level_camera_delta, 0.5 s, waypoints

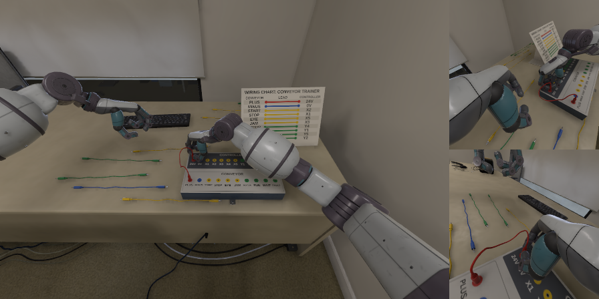R -141 555 505, -30 93 -20, -65 -5 75, 0, tips 24 44 133, 27 69 135, 8 56 79. L -326 415 501, 31 93 -21, -57 0 -82, 12, tips 24 -35 133, 26 -82 135, 8 -54 93. Base. Head 0 45. Camera 626, 0 71 71, 100 0 0

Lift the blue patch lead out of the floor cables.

R500518500500500500500t502518490i504482489m500500500 L500500501500500500501t501500500i500499500m500499500 B500500500
